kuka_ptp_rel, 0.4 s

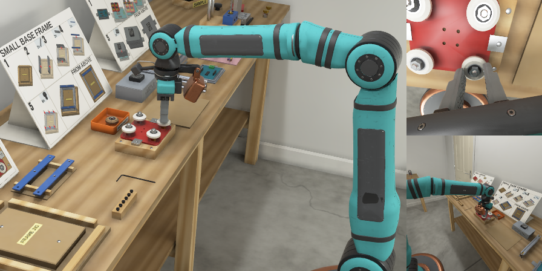R joints 0 4 98 0 78 153, 700 0 75, 0 0 -100, 45 -89 0, 27. Camera -22 1576 944, 31 -82 -47, -92 -39 7

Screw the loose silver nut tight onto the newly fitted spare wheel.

PTP_REL {A1 0.10, A2 -0.08, A3 -1.16, A4 0.19, A5 1.36, A6 -0.57}
GRIP(26.0)
